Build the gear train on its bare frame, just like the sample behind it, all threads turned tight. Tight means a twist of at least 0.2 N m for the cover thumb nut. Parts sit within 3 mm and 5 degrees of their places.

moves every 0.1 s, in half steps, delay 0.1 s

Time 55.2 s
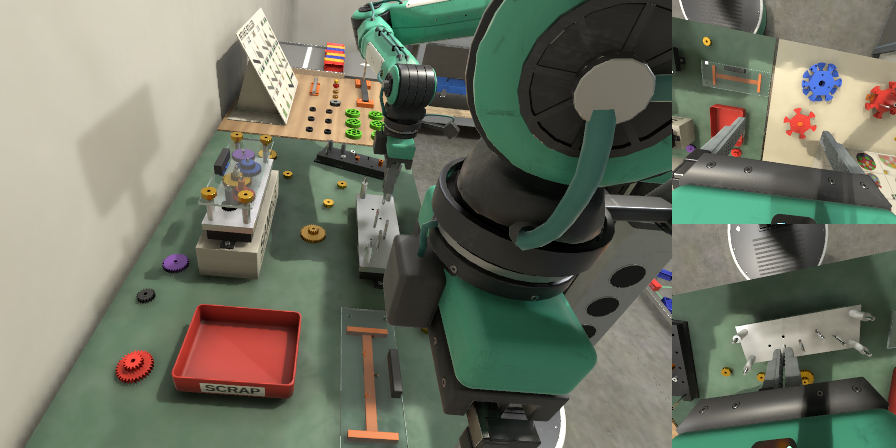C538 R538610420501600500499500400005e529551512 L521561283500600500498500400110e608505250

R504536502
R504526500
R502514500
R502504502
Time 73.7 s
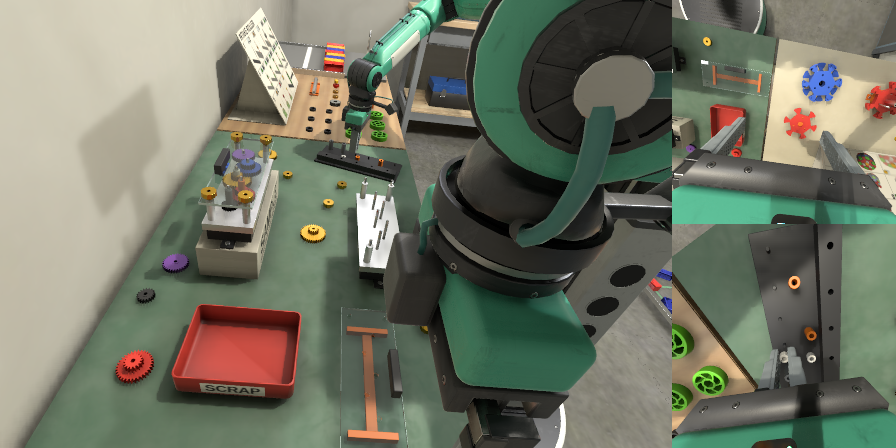C538 R526632508500600500469500405012e584537567 L521561283500600500498500400110e608506250

R504462500
R502448502
R502432500
R504418498
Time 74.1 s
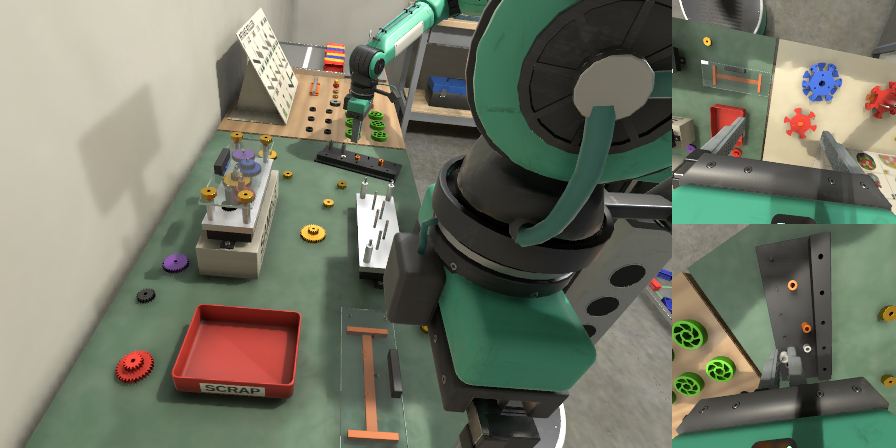C538 R526623508500600500469500405012e587534569 L521561283500600500498500400110e608506250

R504416490500498500500e508472506
R503434470500492500500
R504458446500486498500
R504480426500480498500
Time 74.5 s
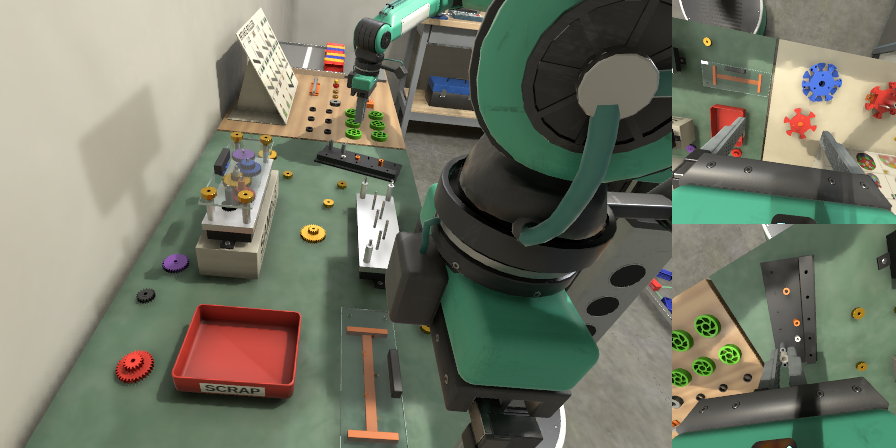C538 R527608503500600500473500404012e589529570 L521561283500600500498500400110e608506250

R504492414500476500500
R505500406500474500500
R509504404500476500500e419520462
R509502404498476500500e417516454
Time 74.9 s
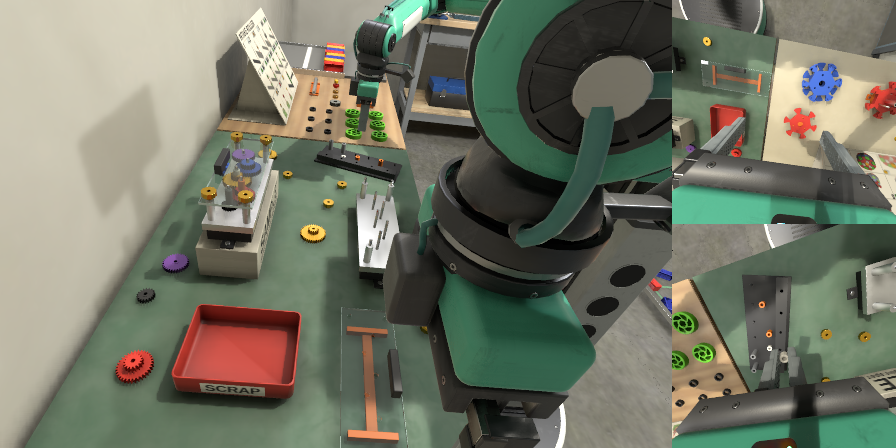C538 R527606485500600501490501400012e575532564 L521561283500600500498500400110e608506250

R509498404498474500500
R509496408498474500500
R509498412500474500500
R509500412500476500500
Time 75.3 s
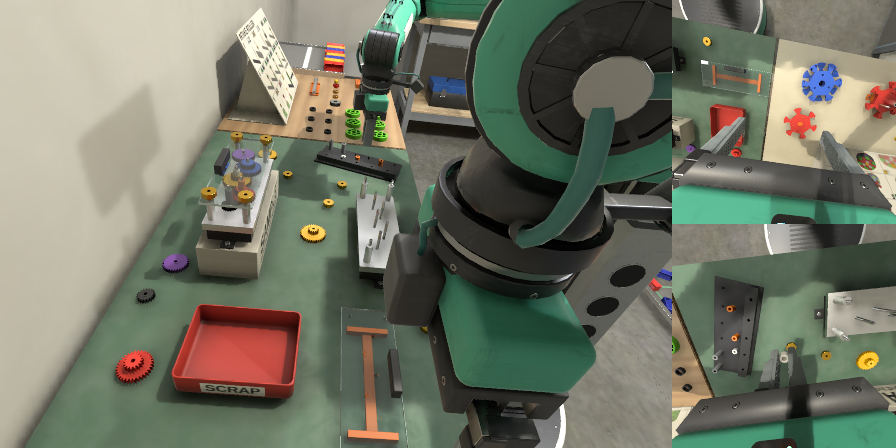C538 R529606464500600500509500400012e558536554 L521561283500600500498500400110e608506250

R507500410498476500500e426516428
R505500410498476502500e428512424
R507498412500474502500e434512422
R511498410500474500500e437514414
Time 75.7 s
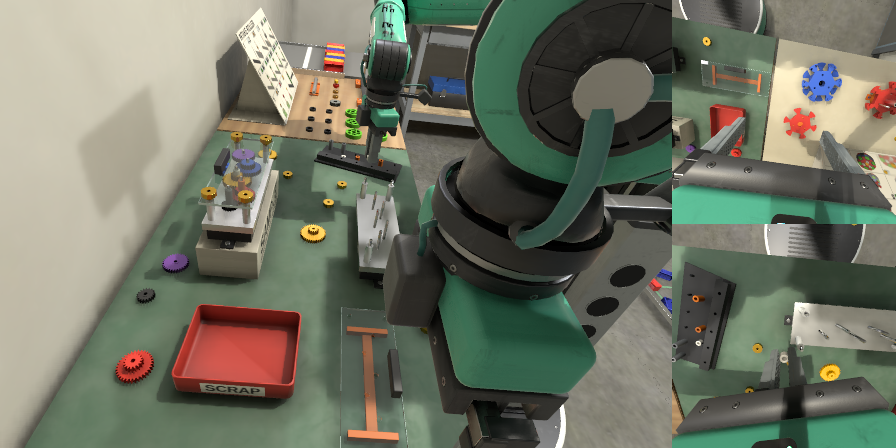C538 R530607445500600500527500404012e542540539 L521561283500600500498500400110e608506250

R511500406498476500500e441514410
R511500406498476500500
R511498410498474500500
R512498418500476500500
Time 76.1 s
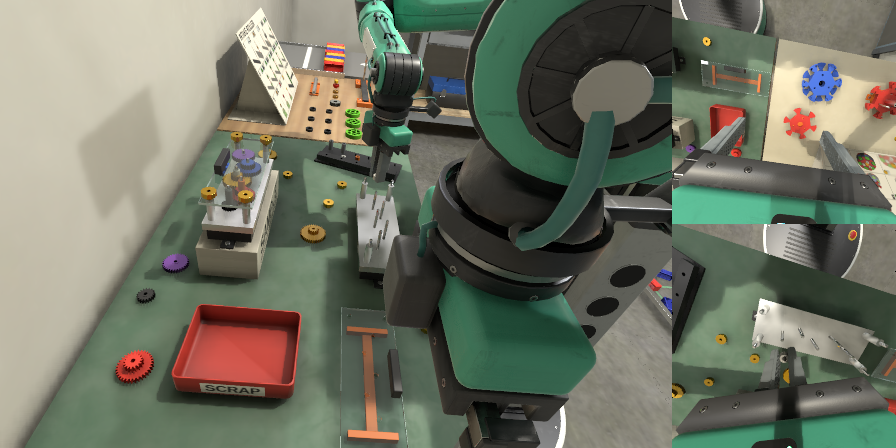C538 R533607425500600500544500410012e530543520 L521561283500600500498500400110e608506250

R510502430500480500500
R507514454498488500500
R503526478498494500500
R502528494
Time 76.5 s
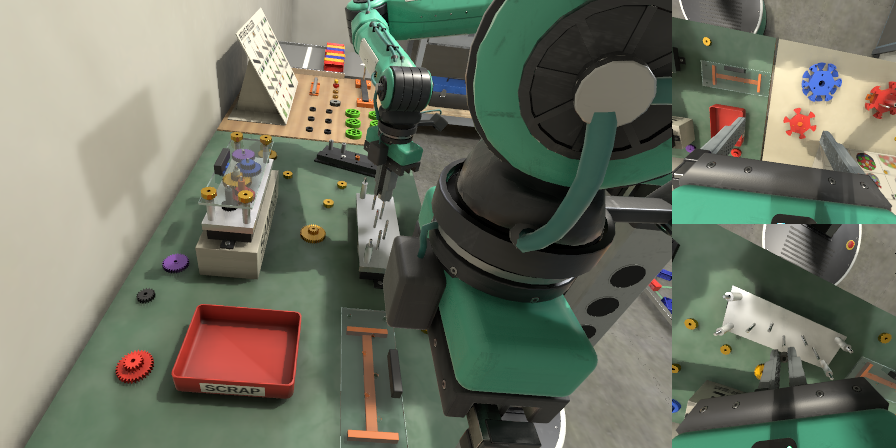C538 R534609412500600500555500417012e524545504 L521561282500600500498500400110e608506250

R500522502
R500512504
hold
hold
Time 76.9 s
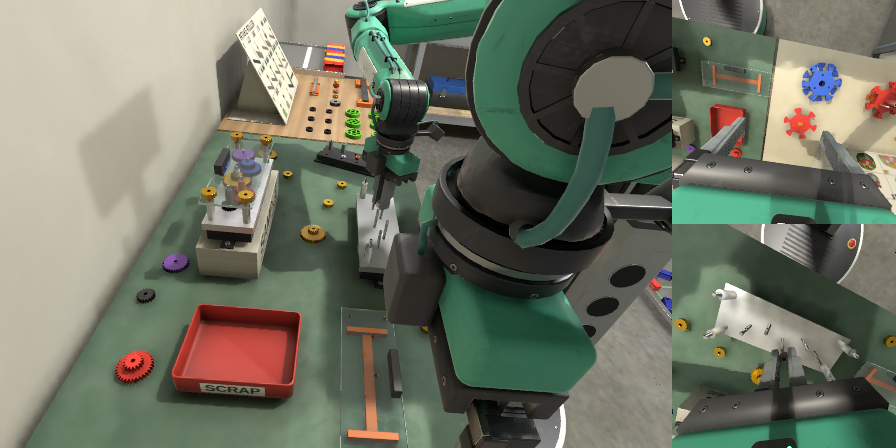C538 R534613411500600500555500417012e524548503 L521561283500600500498500400110e608506250

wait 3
R502502504
R502506504
R504508506
R504508506
